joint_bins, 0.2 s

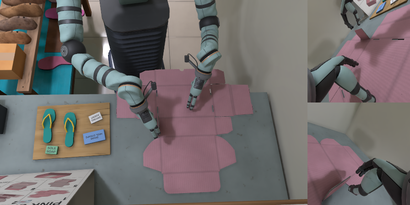R joints 62 20 -36 74 53 -75 60, 646 -19 88, 9 21 -97, 97 20 13, 36, tips 12 16 104, 18 65 106, 3 65 105. L joints 31 20 -10 105 60 -104 34, 525 168 28, 0 0 -100, -91 42 0, 81, tips 12 11 103, 18 -90 104, 4 -96 104. Torso joints 263. Base. Camera 857 -96 981, -33 10 -94, 19 98 4

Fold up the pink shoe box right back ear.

133 133 125 123 152 137 78 126 128 128 128 128 128 128 128 128 128 139 135 127 111 158 134 88 255 128 128 128 128 128 128 128 129 128 128 128 128 128
